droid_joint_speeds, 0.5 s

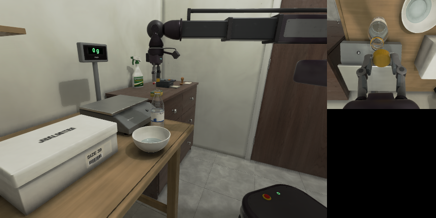R joints -69 154 154 0 -90 -161, 334 734 262, -1 0 -100, -76 65 0, 30. Torso joints 717. Camera -379 932 358, 90 -29 -31, -31 -95 1

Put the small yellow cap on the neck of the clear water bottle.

[0.02, -0.004, -0.004, 0.01, 0.00, -0.11, 1.00, 0.000]
